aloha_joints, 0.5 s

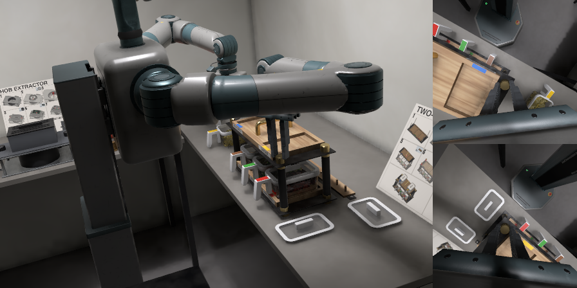R joints 90 32 -94 135 -93 88 70, 411 -101 214, 0 0 -100, -55 84 -1, 27. L joints 98 64 -104 138 88 -83 -69, 413 299 213, -1 0 -100, -60 80 0, 27. Torso joints 778. Base. Camera -117 -1295 820, 25 89 -39, 94 -32 -12
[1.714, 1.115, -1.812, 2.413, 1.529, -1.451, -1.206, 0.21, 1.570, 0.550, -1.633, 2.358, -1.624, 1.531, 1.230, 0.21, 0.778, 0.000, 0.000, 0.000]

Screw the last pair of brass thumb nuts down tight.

[1.711, 1.116, -1.823, 2.414, 1.513, -1.438, -2.479, 0.00, 1.533, 0.556, -1.601, 2.358, -1.629, 1.554, 2.506, 0.00, 0.782, 0.000, 0.000, 0.000]
